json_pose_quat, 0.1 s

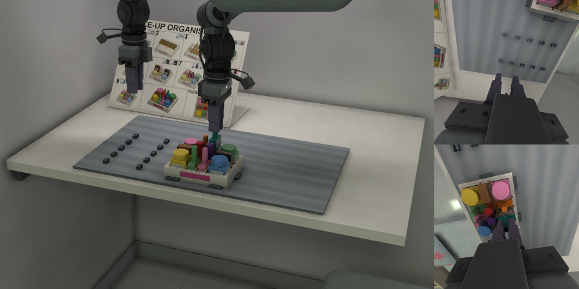R 250 69 125, 0 0 -100, 88 -47 0, 13. L 430 269 172, -1 0 -100, -89 46 1, 24. Base. Camera -1319 312 767, 90 -14 -40, -14 -99 3
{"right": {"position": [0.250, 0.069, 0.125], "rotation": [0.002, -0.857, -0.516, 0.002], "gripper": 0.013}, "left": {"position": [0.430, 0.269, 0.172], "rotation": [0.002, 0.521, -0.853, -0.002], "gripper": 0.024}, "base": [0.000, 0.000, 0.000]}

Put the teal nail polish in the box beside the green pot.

{"right": {"position": [0.250, 0.069, 0.121], "rotation": [0.002, -0.858, -0.514, 0.002], "gripper": 0.000}, "left": {"position": [0.431, 0.269, 0.172]}}
